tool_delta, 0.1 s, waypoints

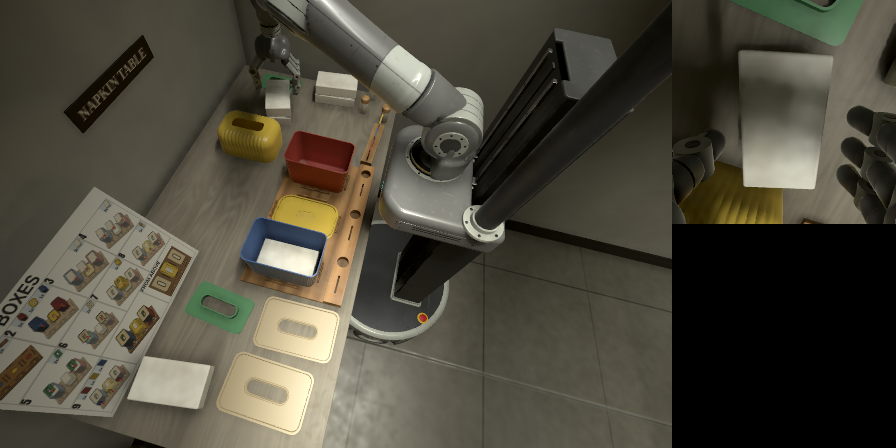R -166 716 957, 0 100 0, 100 0 10, 105, tips 0 -65 176, 30 63 178, 0 63 178, -30 63 178. Base. Camera 836, 6 88 48, 100 -7 0

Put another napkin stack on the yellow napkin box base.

R500500502500500499501t500500500m500500500r500500500 B500500500
